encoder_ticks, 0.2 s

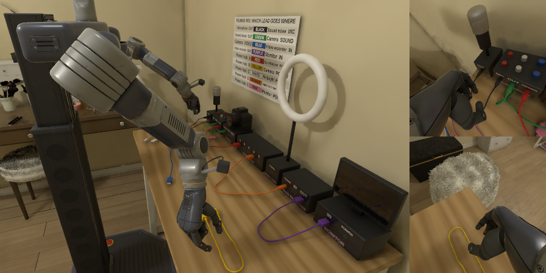R joints 86 102 -135 118 -124 63 18, 286 -472 74, 49 -11 -86, -74 -58 -35, 21, tips 15 22 125, 15 72 126, 6 44 74, -10 40 66, -21 39 59. L joints 68 91 -118 108 -137 63 -52, 475 347 95, 20 -22 -96, -47 -87 10, 9, tips 17 -29 107, 18 -64 108, 6 -44 74, -10 -40 66, -21 -39 59. Torso joints 580. Base. Camera 131 -900 567, 27 87 -43, 96 -29 0
3026,3211,512,3389,640,2768,2256,21,15,22,125,15,72,126,6,44,74,-10,40,66,-21,39,59,2817,3080,706,3271,488,2763,1452,9,17,-29,107,18,-64,108,6,-44,74,-10,-40,66,-21,-39,59,580,0,0,2048

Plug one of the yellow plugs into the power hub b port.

3021,3198,509,3403,583,2775,2218,20,15,22,125,15,72,126,6,44,74,-10,40,66,-21,39,59,2866,3102,688,3299,477,2674,1377,9,17,-30,107,18,-64,108,6,-44,75,-10,-40,65,-21,-39,59,581,0,0,2048
